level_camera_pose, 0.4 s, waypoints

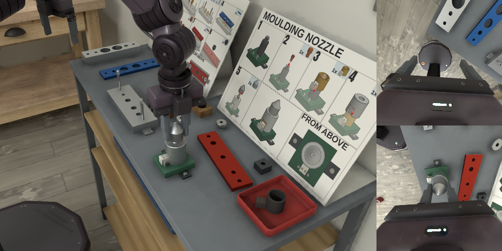R -23 514 653, 0 100 0, 90 0 44, 33. L -397 482 1102, 0 100 0, 85 0 -53, 110. Base. Camera 611, 1 60 80, 100 -1 0
R494629413500600500590500544033 L401620526500600500585500447110 B500500500

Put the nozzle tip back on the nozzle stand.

R494629413500600500590500544028
